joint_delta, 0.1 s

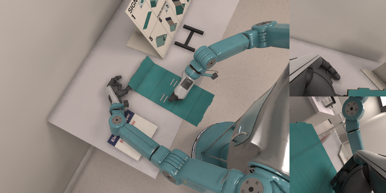R joints 39 27 -56 111 53 -50 -41, 427 24 16, 35 24 -90, -7 97 23, 0, tips 21 44 80, 17 47 124, 6 44 74. L joints 45 7 -14 48 85 -45 -5, 651 65 11, -1 -93 -38, -100 -1 3, 26, tips 15 -19 124, 15 -75 125, 6 -43 74. Torso joints 266. Base. Camera 293 322 973, 24 -24 -94, -84 -53 -8

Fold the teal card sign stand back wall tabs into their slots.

R497496492484500500493500t500500501i500502501m500500501 L494505499513497498512501t500500500i500500500m500500500 B500500500
